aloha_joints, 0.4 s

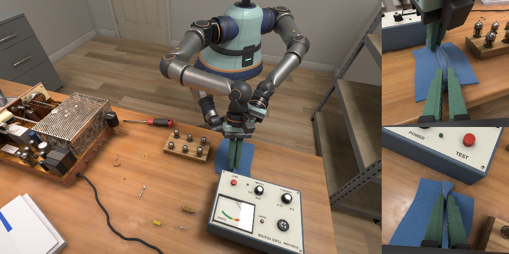R joints 87 54 -80 79 64 -78 -129, 605 -413 29, 44 -23 -87, -43 -90 2, 6. L joints 88 -23 -108 49 -126 14 51, 531 -336 30, 47 -79 -40, -86 -51 1, 7. Torso joints 125. Camera 838 -695 574, -60 32 -74, 46 89 1
[1.544, -0.401, -1.892, 0.851, -2.201, 0.246, 0.895, 0.09, 1.521, 0.946, -1.405, 1.379, 1.110, -1.368, -2.252, 0.08, 0.125]

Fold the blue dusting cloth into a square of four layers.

[1.656, -0.384, -1.840, 0.906, -2.014, 0.273, 0.840, 0.10, 1.635, 0.903, -1.386, 1.325, 1.120, -1.541, -2.341, 0.09, 0.125]
